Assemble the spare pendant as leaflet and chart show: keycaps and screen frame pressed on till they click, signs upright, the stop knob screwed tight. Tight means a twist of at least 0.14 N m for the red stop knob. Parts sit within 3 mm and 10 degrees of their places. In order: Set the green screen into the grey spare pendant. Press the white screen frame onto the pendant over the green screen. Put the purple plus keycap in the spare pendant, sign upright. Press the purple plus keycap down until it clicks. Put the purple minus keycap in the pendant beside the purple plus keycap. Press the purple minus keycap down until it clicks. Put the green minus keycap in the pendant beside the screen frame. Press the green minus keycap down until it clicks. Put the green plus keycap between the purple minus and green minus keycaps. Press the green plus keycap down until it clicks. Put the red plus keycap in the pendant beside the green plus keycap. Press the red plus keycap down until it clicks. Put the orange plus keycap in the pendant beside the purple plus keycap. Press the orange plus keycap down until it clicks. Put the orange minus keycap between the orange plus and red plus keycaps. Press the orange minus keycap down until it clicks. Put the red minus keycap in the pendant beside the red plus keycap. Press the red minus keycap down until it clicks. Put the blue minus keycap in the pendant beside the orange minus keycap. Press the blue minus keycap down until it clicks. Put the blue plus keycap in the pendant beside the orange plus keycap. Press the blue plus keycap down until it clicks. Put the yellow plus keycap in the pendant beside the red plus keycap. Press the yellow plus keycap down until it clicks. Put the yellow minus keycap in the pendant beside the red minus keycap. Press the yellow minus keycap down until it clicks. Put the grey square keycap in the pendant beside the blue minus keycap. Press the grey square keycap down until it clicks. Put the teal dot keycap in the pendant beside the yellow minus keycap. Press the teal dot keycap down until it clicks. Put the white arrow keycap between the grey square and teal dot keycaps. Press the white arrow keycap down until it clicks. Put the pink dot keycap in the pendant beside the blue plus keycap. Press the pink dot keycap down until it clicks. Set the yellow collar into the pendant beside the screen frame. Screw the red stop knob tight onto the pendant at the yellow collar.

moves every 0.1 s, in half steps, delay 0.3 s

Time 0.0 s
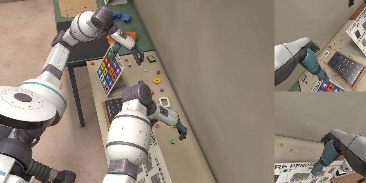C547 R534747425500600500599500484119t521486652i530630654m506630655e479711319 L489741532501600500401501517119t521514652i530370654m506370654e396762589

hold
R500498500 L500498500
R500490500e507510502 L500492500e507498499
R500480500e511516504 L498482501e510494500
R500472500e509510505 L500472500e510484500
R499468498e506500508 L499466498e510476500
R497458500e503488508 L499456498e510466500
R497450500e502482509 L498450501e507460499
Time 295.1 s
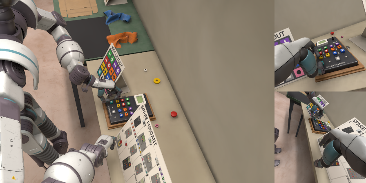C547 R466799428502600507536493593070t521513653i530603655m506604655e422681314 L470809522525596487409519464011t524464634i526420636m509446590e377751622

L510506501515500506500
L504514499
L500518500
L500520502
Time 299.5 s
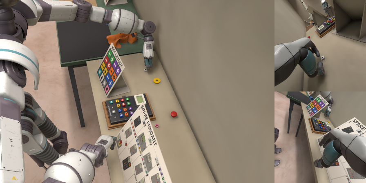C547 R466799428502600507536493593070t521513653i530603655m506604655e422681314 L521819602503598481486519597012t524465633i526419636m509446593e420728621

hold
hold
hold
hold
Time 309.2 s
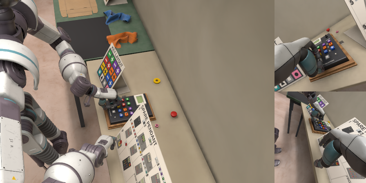C547 R466799428502600507536493593070t521513653i530603655m506604655e422681314 L471812512519598506408520467004t525461634i528429636m509444579e385767604

L500502500t502491496i501506497
Lt501497499i500502499
Lt500501500i500499500
hold
L500500500t500502500i500499500
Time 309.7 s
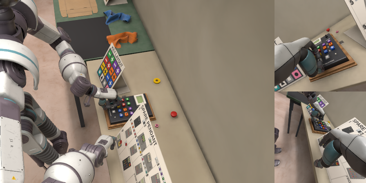C547 R466799428502600507536493593070t521513653i530603655m506604655e422681314 L471812512519598506408520467004t525461634i528429636m509444579e385767604

L500494500t500502500i500499500
L502490500t500504500i499496500
L504486501t500505500i499492500m500501504
L506486501t500503500m500500507
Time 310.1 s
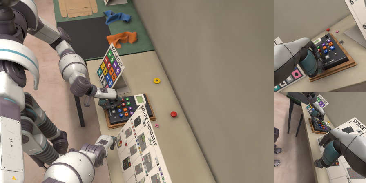C547 R466799428502600507536493593070t521513653i530603655m506604655e423681314 L471812512519598506408520467006t524462634i527428636m509444579e385767604

L511492505t500499500m500500507e513492505
L518498509m499500507
L520500511m499501506
L518500509m500501505
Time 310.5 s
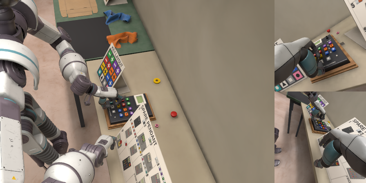C547 R466799428502600507536493593070t521513653i530603655m506604655e422681314 L472810513519598506408520467013t524466634i526420636m509445585e386766604

L511506505m500500503
L504514501m500500502
L500518500
L500520500
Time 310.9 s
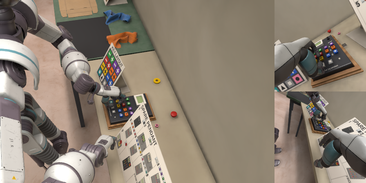C547 R466799428502600507536493593070t521513653i530603655m506604655e422681314 L476810514519598506408520467011t524464634i526420636m508446591e387765605

L500518502
L501516502
L503516503502500500500
Lt500503504
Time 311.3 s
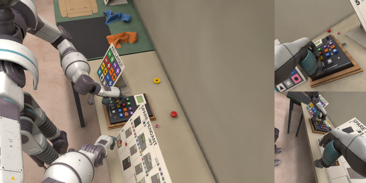C547 R465799428502600507536493593070t521513653i530603655m506604655e422681314 L475811514518598506407519467009t524462631i526420636m508446593e387765605

hold
L503512503t500504505
L503500503t501505505
L503488503t501507505i499498499
L504478501500502498500t500507504e509492506
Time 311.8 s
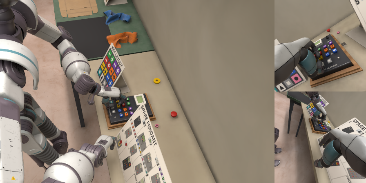C547 R465799428502600507536493593070t521513653i530603655m506604655e422681314 L475811514517598506407518468008t524462631i526420636m508446593e387765605

L507472496500508498500t500506502e516486510
L523464483502528500500t500499498e531470522
L541464469503550503500t500497497e547454533
L557470463506564501500e559440537
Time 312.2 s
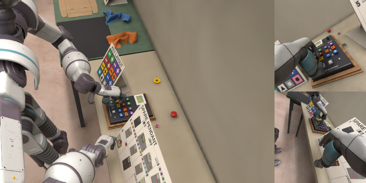C547 R466799428502600507536493593070t521513653i530603655m506604655e423681314 L476808514518598506407519468016t524468636i526418635m508446593e389764606

L562482458505570503500e563434536
L564486458503572503500e568430534
L564488458503574503500e575424531
L564490460504576501500e582420525
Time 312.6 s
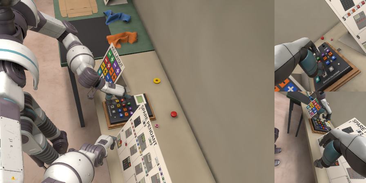C547 R466799428502600507536493593070t521513653i530603655m506604655e422681314 L485802508518598504402518503014t524466634i526418635m508446593e400754612

L565488463504574499500e591410517
L564490467502570500500
L563490471502566500500
L555494477500560498500
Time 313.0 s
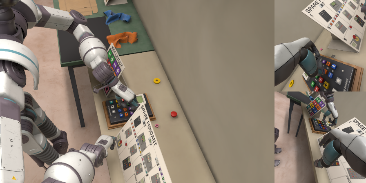C547 R466799428502600507536493593070t521513653i530603655m506604655e423681314 L498800499518598500417515553014t524466633i526418635m508446593e418738616

L548498481500552498500
L543500486500546500500
L542500490500542500500
L539506493500538498500e560432466
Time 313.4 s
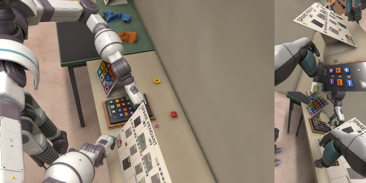C547 R466799428502600507536493593070t521513653i530603655m506604655e423681314 L509799493519598495448514584014t524466633i526418635m508446593e436718615

L536510495500534498500e533486469
L531512493498534500500e511534474
L531510491498534500500e499564471
L537520493499542498500e494590457
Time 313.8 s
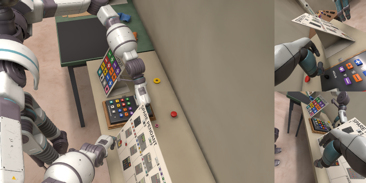C547 R466799428502600507536493593070t521513653i530603655m506604655e422681314 L517800491518598491475513596014t524466633i526418635m508446593e448705608

L543528492499550498500e500602436
L547540493496554499500e513594415
L553550495496558499500
L552556497496558499500
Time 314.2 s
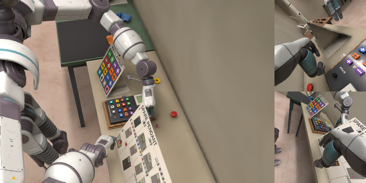C547 R466799428502600507536493593070t521513653i530603655m506604655e422681314 L525802489516598486502514599014t524466633i526418635m508446593e448722599

L544558497498550500500
L530550497500538500500
L517532498502520499500
L508518500502508499500
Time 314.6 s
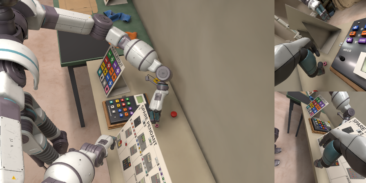C547 R466799428502600507536493593070t521513653i530603655m506604655e422681314 L534813488509597476541519589014t524466633i526418635m508446593e456733576

hold
hold
hold
hold
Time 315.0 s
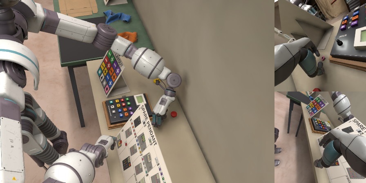C547 R466799428502600507536493593070t521513653i530603655m506604655e422681314 L537819488505596474552520583014t524466633i526418635m508446593e459734567

hold
hold
hold
hold
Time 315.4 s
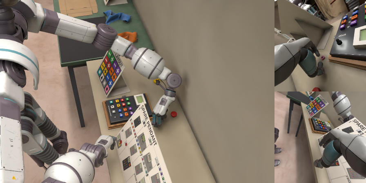C547 R466799428502600507536493593070t521513653i530603655m506604655e422681314 L537819488505597475552519583014t524466633i526418635m508446593e459734567

L484506492502496500500
L471510484502494500500
L474512487500494500500e488508522
L491508496
L500506500
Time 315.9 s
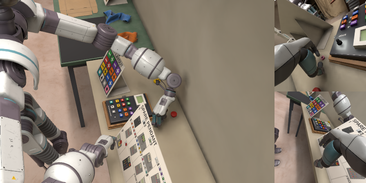C547 R466799428502600507536493593070t521513653i530603655m506604655e422681314 L535819487506597476551518584014t524466633i526418635m508446593e457735570

L500510500
L500510500
L500508500
hold
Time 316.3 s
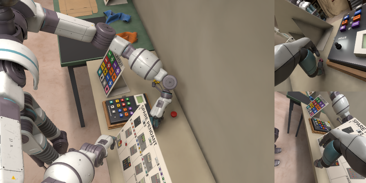C547 R466799428502600507536493593070t521513653i530603655m506604655e422681314 L533821486506597476549518585014t524466633i526418635m508446593e457735571

hold
hold
hold
Lt500498500i500503500
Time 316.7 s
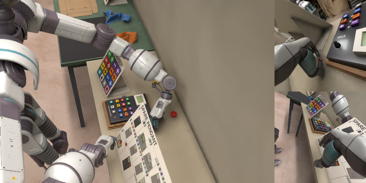C547 R466799428502600507536493593070t521513653i530603655m506604655e422681314 L533822486506597476549518585013t524465633i526418635m508446593e457736570

L500500498t500497500i500504500
Lt500497500i500504500
L500502498t500497500i500504500
Li500504500
Lt500498500i500504500
L500500500t500498500i500505500
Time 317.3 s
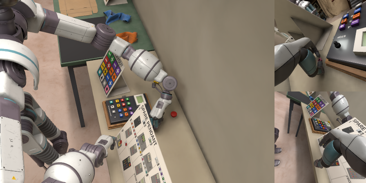C547 R466799428502600507536493593070t521513653i530603655m506604655e422681314 L533822486506597476549518585008t524462633i526422635m508446593e457736570

Lt500497500i500505500
Lt501500500i500501500
Lt501496498i501503498m500500498
Lt501493496i501506496m500501496
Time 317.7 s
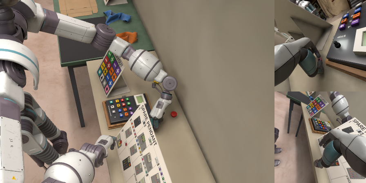C547 R466799428502600507536493593070t521513653i530603655m506604655e422681314 L533822486506597476549518585004t524461633i527426635m508446593e457736570

Lt501491496i501508496
Lt501490496i501509496m500500496
L500494500m500500496
L500488500m500500496
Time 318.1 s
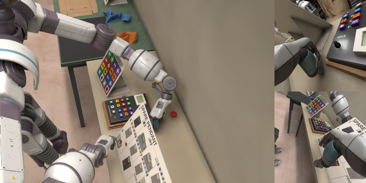C547 R466799428502600507536493593070t521513653i530603655m506604655e422681314 L533822486506597475549518585002t524460632i527427635m508446589e457736570

L500480500m500500496
L496472501500494500500
L486448507500478500500m500500496e480480571
L474426512502460499500
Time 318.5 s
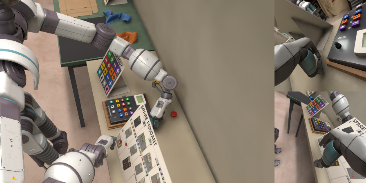C547 R466799428502600507536493593070t521513653i530603655m506604655e422681314 L533820486506597476549518585002t523460633i527427635m508446585e457735571

L461418517503444497500t502490496m500499497
L452428517500438498500e443452628
L453448515499442498500e459438605
L462462511499450498500m500499498e473436576
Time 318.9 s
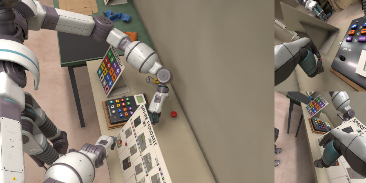C547 R466799428502600507536493593070t521513653i530603655m506604655e422681314 L529807488513597481527515595002t523460633i527427635m508446581e450729590

L467474510500456500500e473456557
L465478508500458502500e462490544
L463484509498458501500e449528537
L465482510498456500500e441544530
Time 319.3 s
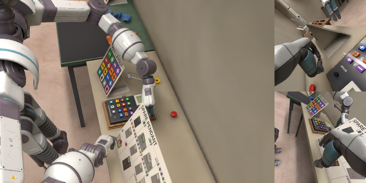C547 R466799428502600507536493593070t521513653i530603655m506604655e422681314 L521798491521597488490514598003t523460633i527427635m508444578e444717607

L460488511500454500500e437562521
L458488510500448498500e429576511
L453494513502442499500
L449496514502436499500
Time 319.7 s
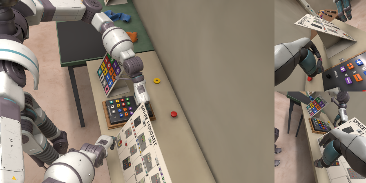C547 R466799428502600507536493593070t521513653i530603655m506604655e422681314 L514795493522597494460515590003t523460633i527427635m508444578e433725614

L443502514500430498500
L436508515500428498500
L433512514500426498500e438592451
L429516511502426499500e447586441
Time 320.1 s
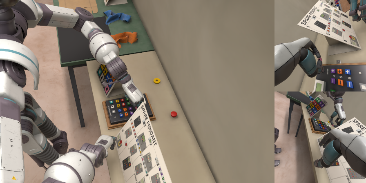C547 R466799428502600507536493593070t521513653i530603655m506604655e422681314 L503794496522597504425515565003t523460633i527427635m508444578e417743612

L426524508502428499500e449586432
L424532506503432497500e447586425
L423540503503434497500e448580421
L432544499505446497500
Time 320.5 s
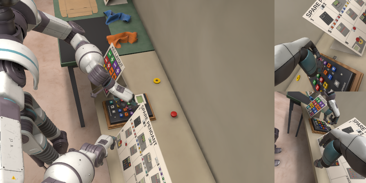C547 R466799428502600507536493593070t521513653i530603655m506604655e422681314 L489797499519597513403516519003t523459633i527427635m508444578e404761602

L447544497505460497500
L468538498504478499500
L486524499504490501500
L498512500
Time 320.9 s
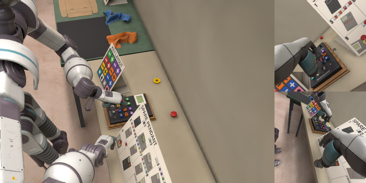C547 R466799428502600507536493593070t521513653i530603655m506604655e422681314 L476805500515597519404519481003t523459633i527427635m508444578e394774589

hold
hold
hold
hold
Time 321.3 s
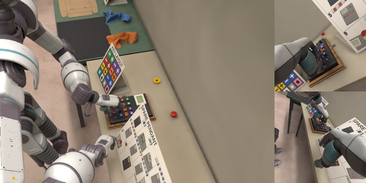C547 R466799428502600507536493593070t521513653i530603655m506604655e422681314 L474808500514597521405519477003t523459633i527427635m508444578e392776587

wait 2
L501502488500498500500
L500504477500494500500
L499504471500492500500
L501502473502494500500e514512468
L501502480502494500500e513508474
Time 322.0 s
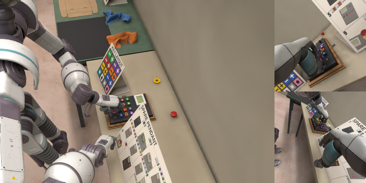C547 R466799428502600507536493593070t521513653i530603655m506604655e422681314 L474808499514597521405519476003t523459633i527427635m508444578e393777584

L500504484e507506481
L500506492e501504490
L499510498e499502498
L501510502t503490495i501508496
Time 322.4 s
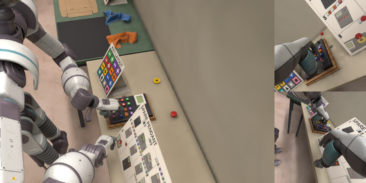C547 R466799428502600507536493593070t521513653i530603655m506604655e422681314 L474809494513597522406519472003t523459633i527427635m508444578e395779578

L505508505
L507506506
L505506503
L503508503
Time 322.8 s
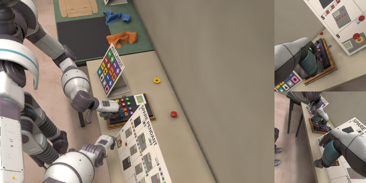C547 R466799428502600507536493593070t521513653i530603655m506604655e422681314 L474811494513597522406519472003t524460633i527427635m508444578e394779578

hold
L501506502
hold
hold
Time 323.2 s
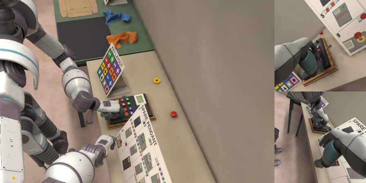C547 R466799428502600507536493593070t521513653i530603655m506604655e422681314 L475812494513597522406519472003t524460633i527427635m508444578e394779578

hold
hold
hold
L498500500
L497496497
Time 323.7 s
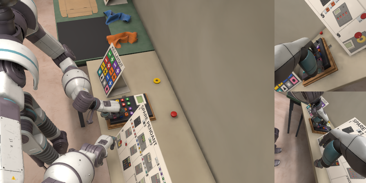C547 R466799428502600507536493593070t521513653i530603655m506604655e422681314 L475812494513597522406519472003t524460633i527427635m508444578e394779578

L499498498
L504500499
L504502501
L503502503
L499502504
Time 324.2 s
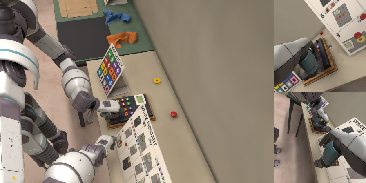C547 R466799428502600507536493593070t521513653i530603655m506604655e422681314 L475812494513597522406519472003t524460633i527427635m508444578e394779578

hold
L495502503
L496500501
L496500499
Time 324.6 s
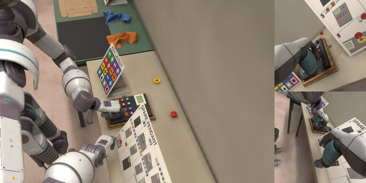C547 R466799428502600507536493593070t521513653i530603655m506604655e422681314 L475812494513597522406519472003t524460633i527427635m508444578e394779578

L499500496
L499502496
L501502496
hold
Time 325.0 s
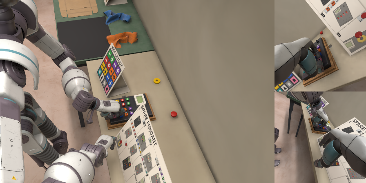C547 R466799428502600507536493593070t521513653i530603655m506604655e422681314 L475812495513597522406519472003t524460633i527427635m508444578e394779578

L502502499
L502504500
hold
L501504502
